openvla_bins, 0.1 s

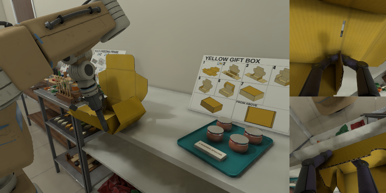R -164 118 705, 23 88 42, -43 -30 85, 22, tips 0 -23 145, 0 15 145. L -228 73 898, 14 81 56, -89 -15 44, 0, tips 0 9 143, 0 -4 144. Base. Camera 1178, -3 -94 -33

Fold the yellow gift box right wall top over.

125 120 120 128 127 127 109 128 125 128 128 132 128 128 128 128 128 128 128 0 128 128 128 128 128 128 128 128 128
